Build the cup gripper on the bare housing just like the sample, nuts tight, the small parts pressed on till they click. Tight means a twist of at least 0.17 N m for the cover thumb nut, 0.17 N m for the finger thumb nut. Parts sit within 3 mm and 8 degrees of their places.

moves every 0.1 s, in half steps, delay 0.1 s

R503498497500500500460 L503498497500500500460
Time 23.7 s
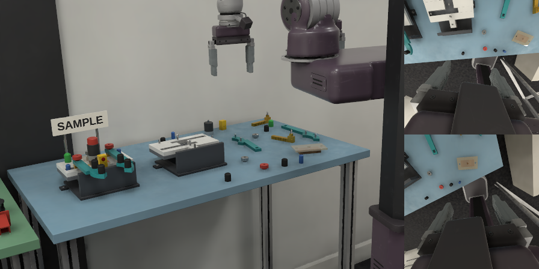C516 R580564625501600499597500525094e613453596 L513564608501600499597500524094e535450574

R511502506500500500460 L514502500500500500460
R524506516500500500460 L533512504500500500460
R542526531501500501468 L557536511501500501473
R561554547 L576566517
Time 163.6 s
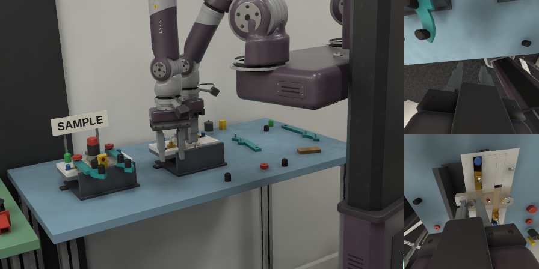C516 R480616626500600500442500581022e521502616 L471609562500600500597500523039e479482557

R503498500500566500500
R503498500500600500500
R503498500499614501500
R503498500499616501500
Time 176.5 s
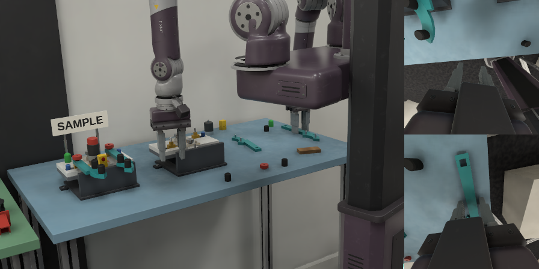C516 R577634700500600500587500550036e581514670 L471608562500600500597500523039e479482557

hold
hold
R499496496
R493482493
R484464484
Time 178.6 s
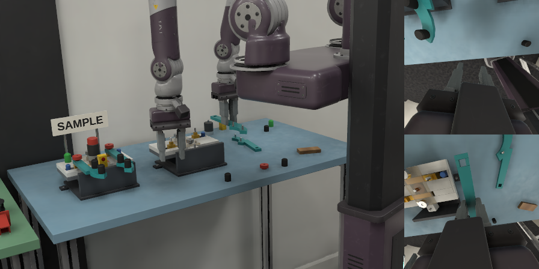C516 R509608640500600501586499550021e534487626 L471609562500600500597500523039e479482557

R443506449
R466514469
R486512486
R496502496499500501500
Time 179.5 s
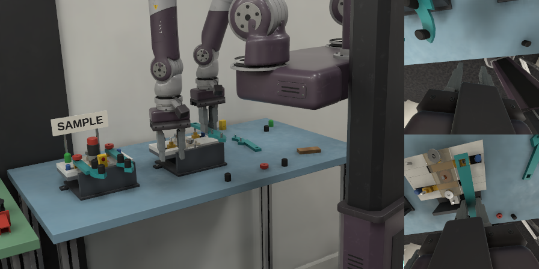C516 R495609628500600500586500551021e527491618 L471609562500600500597500523039e479482557

R506498503
hold
hold
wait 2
R500502500
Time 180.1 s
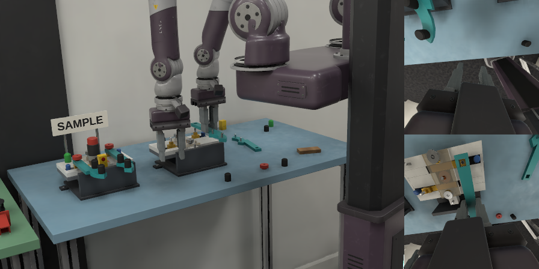C516 R495609628500600500586500551021e527491618 L471609562500600500597500523039e479482557

R499506501
R500508500
R501508501
R501508499
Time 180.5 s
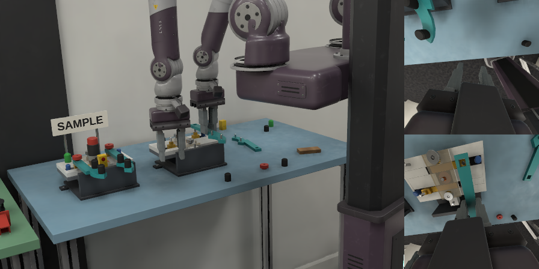C516 R495611628500600500586500551021e527492618 L471609562500600500597500523039e479482557

R499508499
R497506497
R499506496
hold
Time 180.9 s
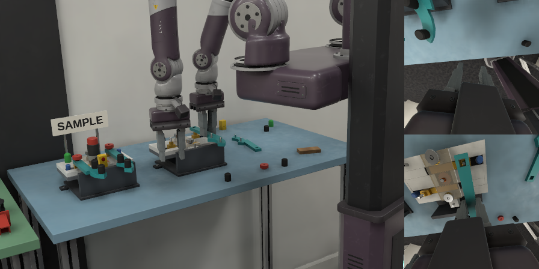C516 R494613628500600500586500550021e526494618 L471609562500600500597500523039e479482557

hold
R504498501
R506500503
R506502503
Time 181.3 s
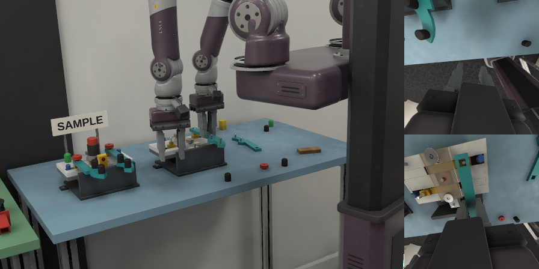C516 R494613628500600500586500551021e526495618 L471609562500600500597500523039e479482557

R504504501
R503504500
R501506499
R501508499
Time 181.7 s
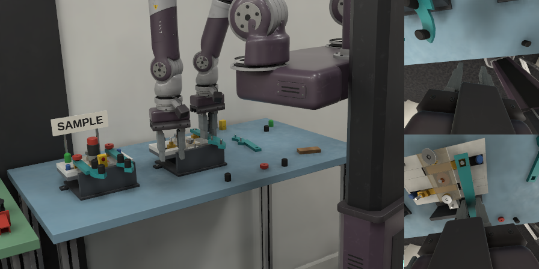C516 R495614628500600500586500551021e526495619 L471609562500600500597500523039e479482557

R503508500
R503508500
R503508500
R503508500
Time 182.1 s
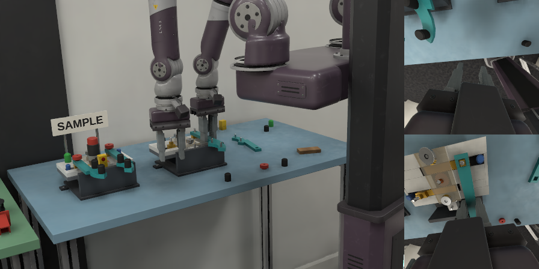C516 R494616628500600500586500551021e525497619 L471609562500600500597500523039e479482557

R503498500
hold
hold
hold
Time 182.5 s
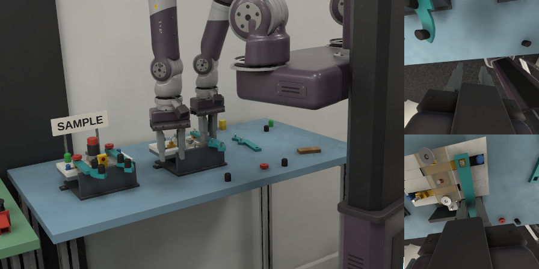C516 R494616628500600500586500551021e525497619 L471609562500600500597500523039e479482557

hold
hold
R503498500500500500515
R503498500500500500509
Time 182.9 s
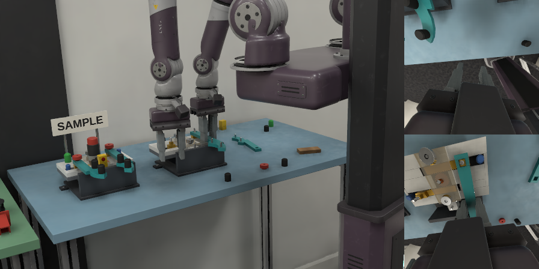C516 R494616628500600500586500551021e525497619 L471609562500600500597500523039e479482557

hold
hold
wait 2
R503496500
R506478503
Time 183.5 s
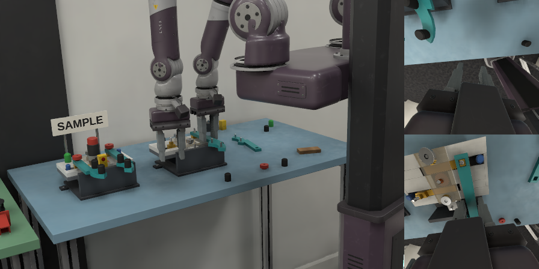C516 R495616628500600500586500551030e525497619 L471609562500600500597500523039e479482557

R513462510500498500505 L504494501
R537454534500496500500 L516482510500494500500e521488501
R565458556500492500500 L531472520500486500500e542478506
R584466572500490500500 L557470539500476500500e564476515
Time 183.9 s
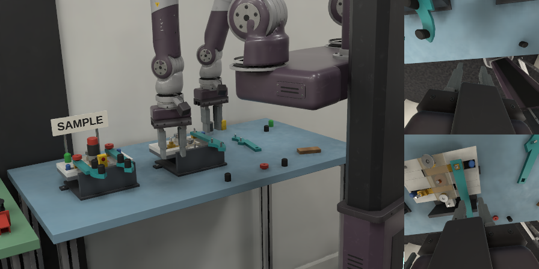C516 R501608634499600500585500553030e531488623 L473606563500600500596500528039e483479558

R592472580501490499505 L576472556500466500500e578478527
R595480583500490497497 L589482566500460500500e578486538
R594484585500490497500 L595488572501456499500e576492545
R594490585501490499500 L599498573501454499500e572498549
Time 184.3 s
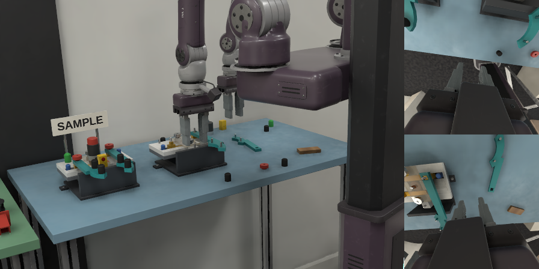C516 R520603652499600499580501559032e543482635 L490602576499600500584501554039e499476565

R594494582501490499500 L599504570501454499500e574508548
R595498583501488499500e534498534 L601510572503454497500e572516544
R595502580503488497500e530502532 L602516570503456497500e568522548
R588510576501490499500 L598526569501456496500
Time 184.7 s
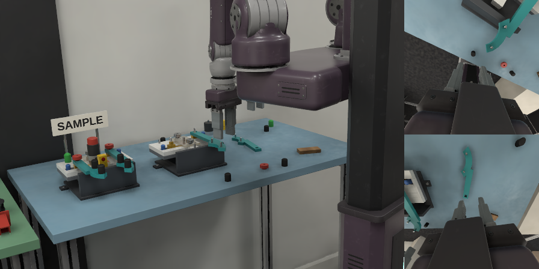C516 R537603667500600500576500565032e553481644 L508603589499600500565501576039e511477572

R575516566499492499500 L596536568501458496500
R554522545500494497500 L592550563503460497500
R531522525 L584562558503462497500
R514514508 L567576547503468497500
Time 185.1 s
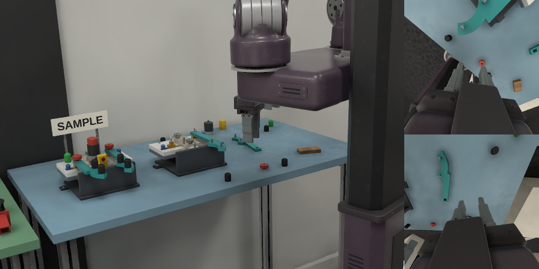C516 R550607679500600499572501569032e563485654 L526612603498600499540502592039e525486583

L550584532503478497500
L527572515503488497500
L511550506
L504524501503498497500
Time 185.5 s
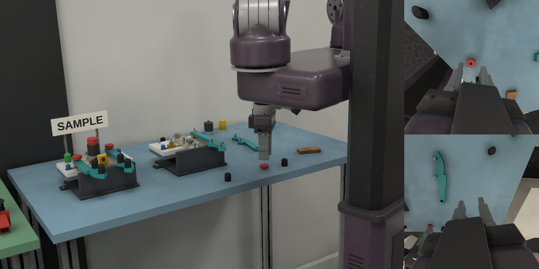C516 R551608680500600500572500569032e563487655 L535629609499600499526501596039e533504591

hold
hold
hold
hold
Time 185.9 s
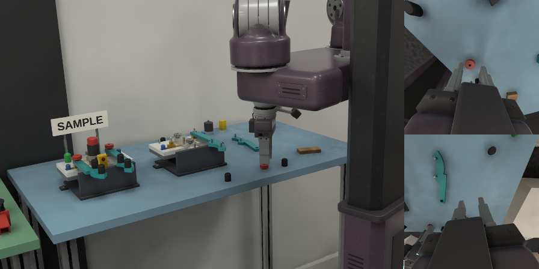C516 R551608680500600500572500569032e563487655 L535630610500600500526500597039e533505592

L497500497
R499498496
R497498494 L499500496
hold
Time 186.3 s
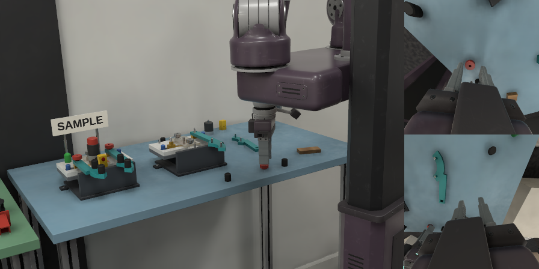C516 R551608680500600500572500569032e563487655 L535630610500600500526500597039e532505592

hold
hold
L496502496
L493508493
L496514493
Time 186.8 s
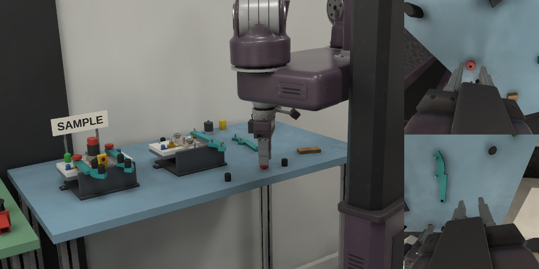C516 R551608680500600500572500569032e563487655 L534631609500600500526500597039e532506592

L499516496
L499514499
L500512497
L500506497
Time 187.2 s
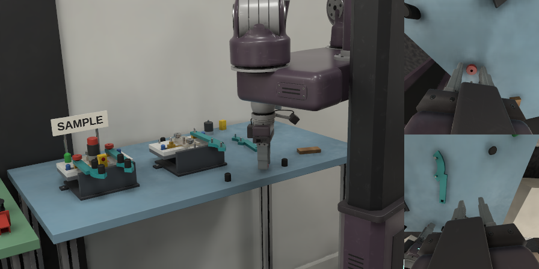C516 R551608680500600500572500569032e563487655 L534634609500600500526500597039e532509593

L500502497501500501461
Re499500501 Le500502494
hold
hold
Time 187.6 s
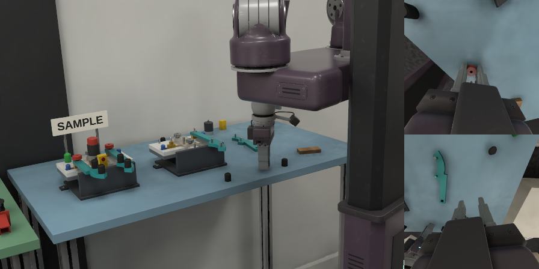C516 R551608680500600500572500569032e563486655 L534635608500600500526500597023e532509592

L500494500
L496480501500496500500
L490466504500488500500
R500496497 L473456516500472500500
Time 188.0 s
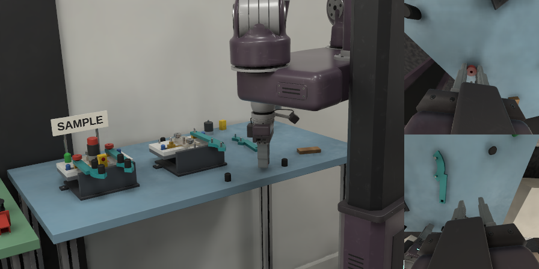C516 R551608680500600500572500569032e563486655 L533631609500600500522500597023e531506591

L456450530500456500500
L444450540500442500500
L436454547500434500500
L434456550500430500500
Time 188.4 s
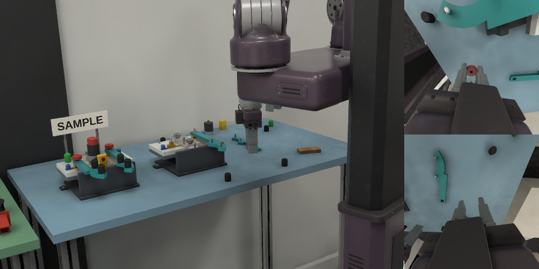C516 R551608680500600500572500569032e563486655 L523621618500600500484500599023e523499591

L431458550500428500500
L431462550500428500500
L429464551500426500500
L429468548501428501500
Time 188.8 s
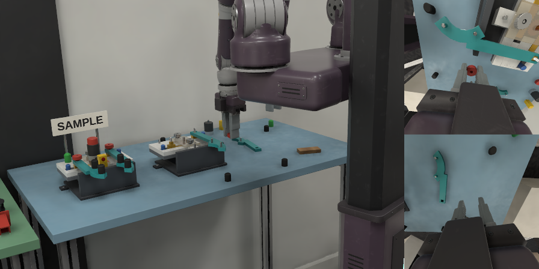C516 R551608680500600500572500569032e563486655 L510614627501600500441501581023e516496592

L431470550501428501500
L431474550500426500500
L431478550500426500500
L435486545501434501500
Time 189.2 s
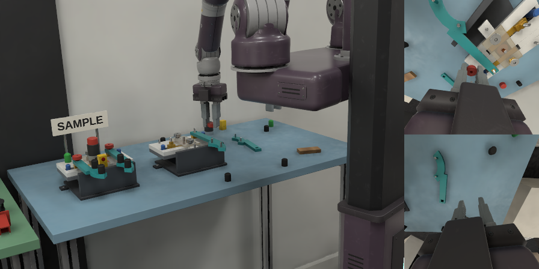C516 R551608680500600500572500569032e563486655 L496608638501600500408501539023e507497595

L445494538501444501500
L462504527501460501500
L479512516501474501500
L489510506
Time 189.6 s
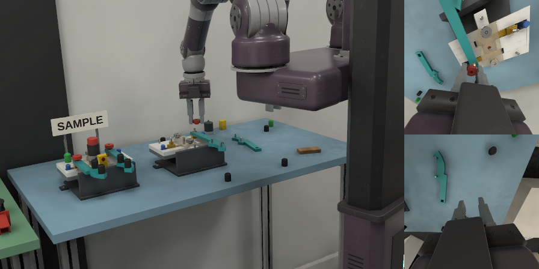C516 R551608680500600500572500569032e563486655 L485608646500600500400500503023e501502598

hold
R500498497
L501498496500500500500
hold
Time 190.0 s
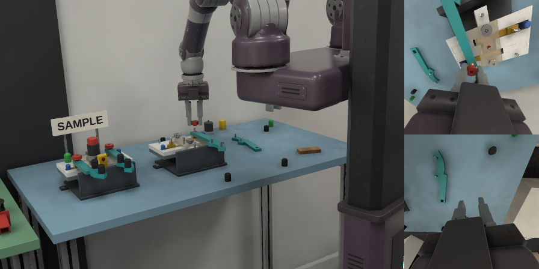C516 R551608680500600500572500569032e563486655 L484609647500600500400500500023e501504598

hold
L500500497
L499504499
L496506499
L497508497
L500506497
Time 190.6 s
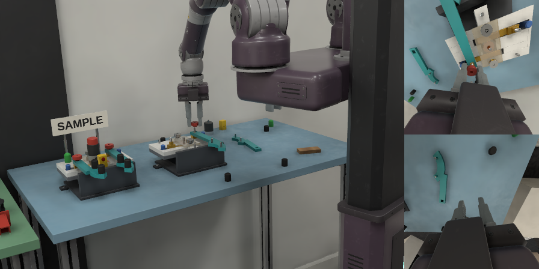C516 R551608680500600500572500569032e563486655 L484611647500600500400500500023e500506598

L500506497
L500506497
L500508497
L500498497
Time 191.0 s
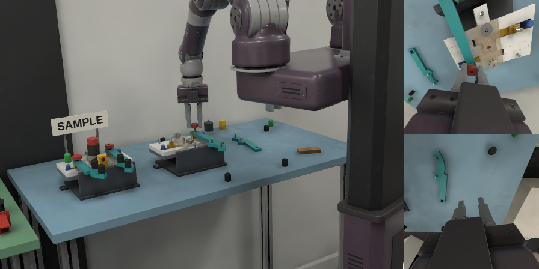C516 R551608680500600500572500569032e563486655 L484612647500600500400500500023e500507599

hold
hold
hold
hold
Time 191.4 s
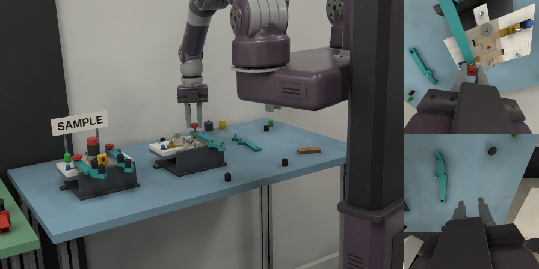C516 R551608680500600500572500569032e563486655 L484612647500600500400500500023e500506599

hold
L500496497
L500494497
L500494497
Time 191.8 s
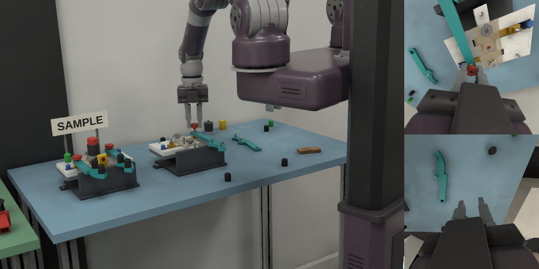C516 R551608680500600500572500569032e563486655 L484611647500600500400500500023e500506599

hold
hold
hold
L501498496
hold
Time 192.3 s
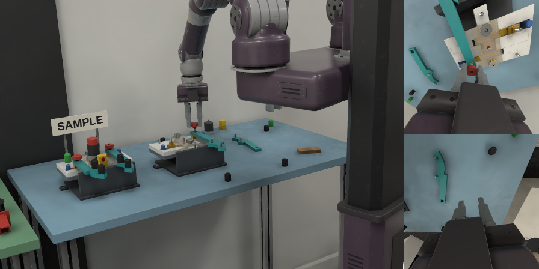C516 R551608680500600500572500569032e563486655 L484611647500600500400500500023e500506598

L501500496
L501504496
L501508496
L500508497
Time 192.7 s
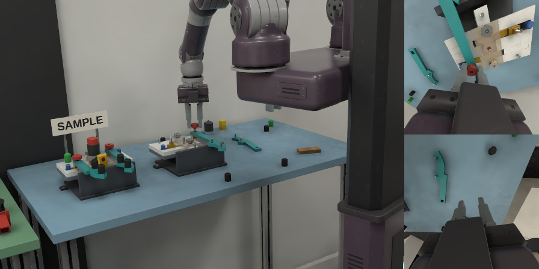C516 R551608680500600500572500569032e563486655 L484612647500600500400500500023e500506599

L500498497
hold
hold
hold
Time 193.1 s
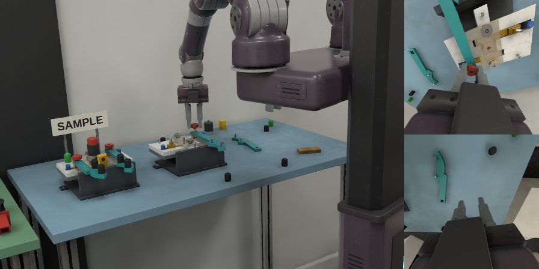C516 R551608680500600500572500569032e563486655 L484612647500600500400500500023e500506599

hold
hold
L500490497
L500482497
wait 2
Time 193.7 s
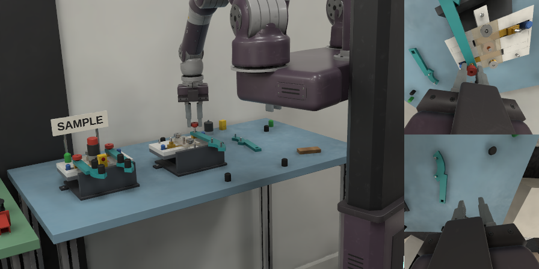C516 R551608680500600500572500569032e563486655 L484610647500600500400500500023e501505598

L500498497
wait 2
L500500497
L499504499
L499506499
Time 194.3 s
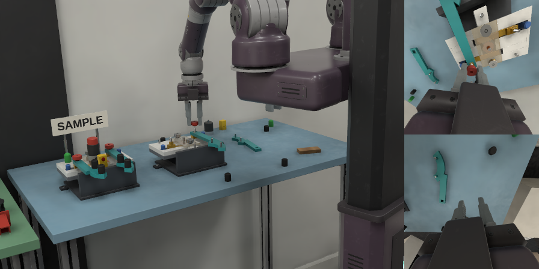C516 R551608680500600500572500569032e563486655 L484610647500600500400500500023e501505598

L499506499
L500506497
L500506497
L500508497
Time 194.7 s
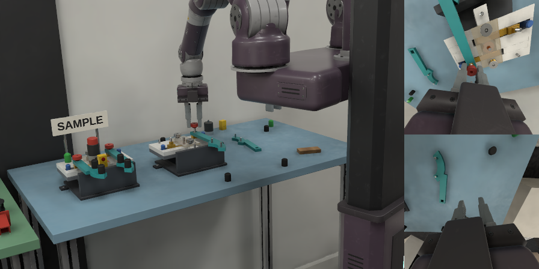C516 R551608680500600500572500569032e563486655 L484611647500600500400500500023e500506599

L500508497
L500508497
L500506497
L500504497
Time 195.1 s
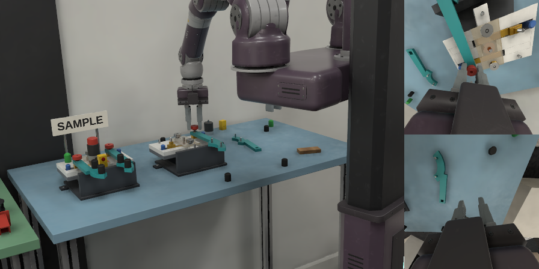C516 R551608680500600500572500569032e563486655 L484613647500600500400500500023e500508599

L500498497
hold
hold
hold
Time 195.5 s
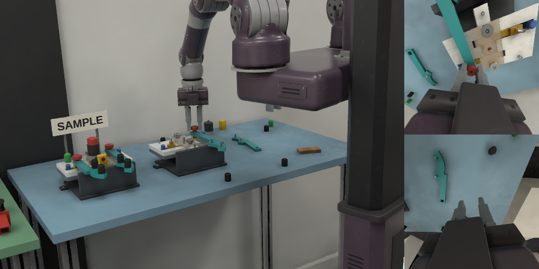C516 R551608680500600500572500569032e563486655 L484614647500600500400500500023e500508599

hold
hold
L500498497501548501500
L501498499501598501500
L501498499500618500500
